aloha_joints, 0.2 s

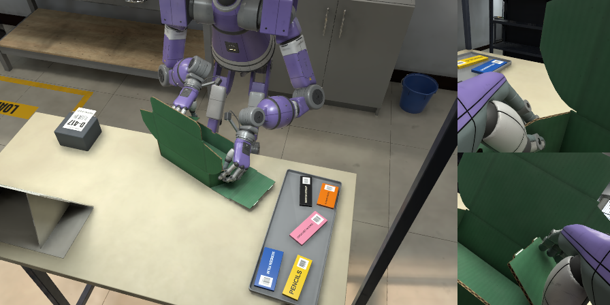R joints 34 14 -43 139 -33 -90 48, 440 -61 887, 43 2 -90, 89 -19 42, 96, tips 15 -19 118, 21 117 116, 4 118 117, -12 116 117. L joints 48 31 -32 111 3 -58 89, 595 121 848, 45 -51 -73, -83 -53 -15, 0, tips 15 -39 124, 22 -52 126, 4 -51 125, -12 -48 121. Torso joints 390. Base. Camera 1414 398 1916, -64 -20 -74, -28 96 -2
[0.843, 0.539, -0.555, 1.935, 0.049, -1.008, 1.552, 0.00, 0.015, -0.039, 0.124, 0.022, -0.052, 0.126, 0.004, -0.051, 0.125, -0.012, -0.048, 0.121, 0.596, 0.240, -0.752, 2.424, -0.581, -1.563, 0.832, 1.00, 0.015, -0.019, 0.118, 0.021, 0.117, 0.116, 0.004, 0.118, 0.117, -0.012, 0.116, 0.117, 0.390, 0.000, 0.000, 0.000]

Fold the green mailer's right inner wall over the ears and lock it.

[0.842, 0.538, -0.556, 1.934, 0.049, -1.005, 1.552, 0.00, 0.013, -0.068, 0.110, 0.018, -0.027, 0.112, 0.004, -0.049, 0.124, -0.011, -0.043, 0.118, 0.596, 0.240, -0.751, 2.423, -0.579, -1.564, 0.831, 1.00, 0.015, -0.014, 0.120, 0.021, 0.113, 0.119, 0.004, 0.116, 0.118, -0.012, 0.114, 0.117, 0.390, 0.000, 0.000, 0.000]
